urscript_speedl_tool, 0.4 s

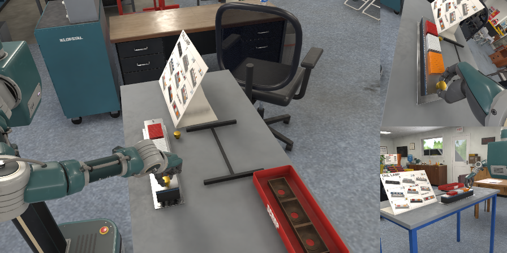R -116 736 669, -1 100 -1, 35 1 93, 19, tips 16 30 124, 24 65 125, 6 65 125, -10 43 56, -22 42 51. Base. Camera 828, -3 62 79, 100 5 0

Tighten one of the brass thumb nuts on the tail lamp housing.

speedl(in_tool([0.002, 0.001, 0.001, -0.01, 0.00, 1.08]), a=5)
rq_move(243)
set_thumb([-0.005, -0.007, 0.003])
set_index([0.000, 0.002, 0.001])
set_middle([0.001, 0.002, 0.001])
set_ring([0.000, 0.000, 0.000])
set_little([0.000, 0.000, 0.000])
set_base([0.000, 0.000, 0.000])
